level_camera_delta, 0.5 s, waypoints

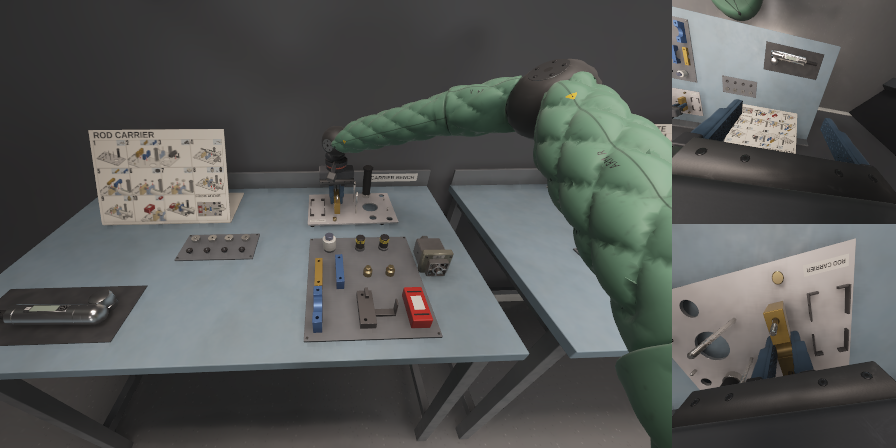R 4 497 767, 1 100 0, -100 1 -6, 20. L -606 -69 394, 0 100 0, -100 0 0, 110. Base. Head 0 38. Camera 538, 0 62 79, 100 0 0

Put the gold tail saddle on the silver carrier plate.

R500508500499500501481 L500500500500500500500 B500500500
